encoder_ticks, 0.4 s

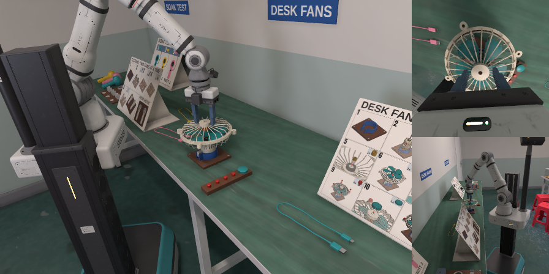R joints 103 26 114 0 41 108, -48 -465 155, 0 0 -100, -51 -86 0, 56. Torso joints 523. Base. Camera -1034 -479 603, 89 2 -46, -4 -99 -11
3221,2344,3340,2048,2511,3275,56,523,0,0,2048

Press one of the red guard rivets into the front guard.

3271,2330,3316,2048,2549,3244,40,523,0,0,2048
